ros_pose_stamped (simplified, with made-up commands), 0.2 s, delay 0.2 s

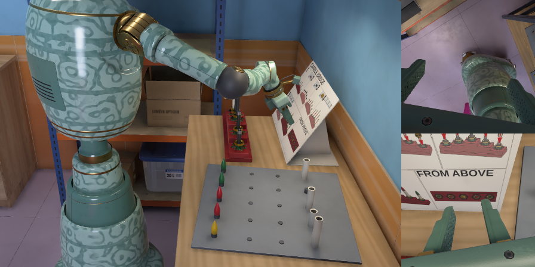R 496 -507 162, 41 -28 -87, -57 -82 0, 36. L 398 262 211, 0 0 -100, 0 -100 0, 110. Base. Camera -768 -1257 849, 65 60 -47, 69 -72 1
right_pose: {position: {x: 0.4959, y: -0.5071, z: 0.1620}, orientation: {x: 0.923, y: -0.287, z: 0.247, w: 0.075}}
right_gripper: {position: 0.0358}
left_pose: {position: {x: 0.3985, y: 0.2617, z: 0.2114}, orientation: {x: 1.000, y: 0.000, z: -0.001, w: 0.000}}
left_gripper: {position: 0.1100}
base: {forward: 0.0000, left: 0.0000, turn_left: 0.000}

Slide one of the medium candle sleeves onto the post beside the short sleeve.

right_pose: {position: {x: 0.4429, y: -0.5946, z: 0.1480}, orientation: {x: 0.917, y: -0.304, z: 0.246, w: 0.079}}
left_pose: {position: {x: 0.3984, y: 0.2617, z: 0.2115}, orientation: {x: 1.000, y: 0.000, z: -0.001, w: 0.000}}
